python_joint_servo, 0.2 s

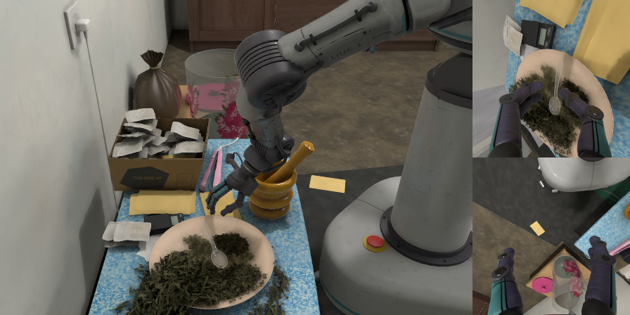R joints 136 13 11 129 -64 -19 -28, 260 -171 283, 0 0 -100, 0 100 0, 83, tips 0 -50 96, 8 49 97, -8 49 97. L joints 57 42 56 84 26 64 -25, 291 321 70, 29 53 -80, -29 -74 -60, 20, tips 0 16 96, 8 -15 97, -8 -15 97. Torso joints 5. Camera -193 777 643, 57 -60 -56, -72 -69 0
right.servo_j([2.373, 0.223, 0.191, 2.247, -1.125, -0.325, -0.482])
right.gripper.move(0.083)
right.move_thumb(0.000, -0.050, 0.096)
right.move_index(0.008, 0.049, 0.097)
right.move_middle(-0.008, 0.049, 0.097)
left.servo_j([1.004, 0.737, 0.973, 1.461, 0.450, 1.125, -0.432])
left.gripper.move(0.020)
left.move_thumb(0.000, 0.016, 0.096)
left.move_index(0.008, -0.015, 0.097)
left.move_middle(-0.008, -0.015, 0.097)
torso.move(0.005)

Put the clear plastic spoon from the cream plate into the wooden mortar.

left.servo_j([0.993, 0.727, 0.973, 1.433, 0.451, 1.108, -0.433])
left.gripper.move(0.013)
left.move_thumb(0.000, 0.011, 0.095)
left.move_index(0.008, -0.011, 0.096)
left.move_middle(-0.008, -0.011, 0.096)
